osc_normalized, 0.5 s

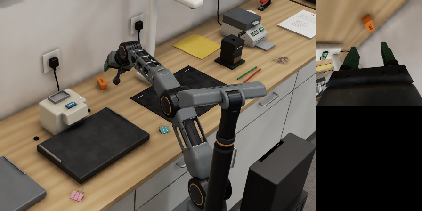R 725 -191 135, 63 -14 -77, 54 79 30, 58. Camera -565 1057 1245, 52 -62 -58, -74 -67 6

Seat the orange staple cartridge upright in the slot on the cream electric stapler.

[0.318, 0.025, -0.329, -0.417, 0.094, 0.190, -0.23]
